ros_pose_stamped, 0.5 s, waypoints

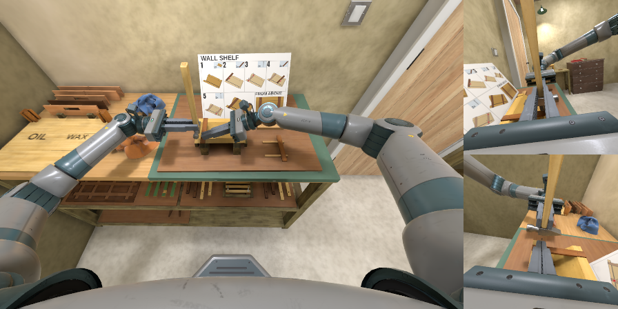R 603 106 111, -1 92 -39, 100 1 0, 1. L 604 136 166, 1 -100 -1, -100 -1 0, 15. Base. Head 0 52. Camera 131 1 598, 61 0 -79, 0 -100 0
right_pose: {position: {x: 0.6034, y: 0.1062, z: 0.1110}, orientation: {x: -0.589, y: -0.592, z: -0.387, w: 0.391}}
right_gripper: {position: 0.0006}
left_pose: {position: {x: 0.6037, y: 0.1358, z: 0.1663}, orientation: {x: 0.504, y: -0.501, z: 0.499, w: 0.496}}
left_gripper: {position: 0.0149}
base: {forward: 0.0000, left: 0.0000, turn_left: 0.000}
head: {pan: -0.001, tilt: 0.908}

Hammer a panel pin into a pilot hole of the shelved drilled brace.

right_pose: {position: {x: 0.6034, y: 0.1042, z: 0.1070}, orientation: {x: -0.589, y: -0.592, z: -0.387, w: 0.391}}
right_gripper: {position: 0.0000}
left_pose: {position: {x: 0.6037, y: 0.1258, z: 0.1643}, orientation: {x: 0.504, y: -0.500, z: 0.499, w: 0.497}}
left_gripper: {position: 0.0000}
base: {forward: -0.0001, left: -0.0004, turn_left: 0.000}
head: {pan: 0.004, tilt: 0.907}
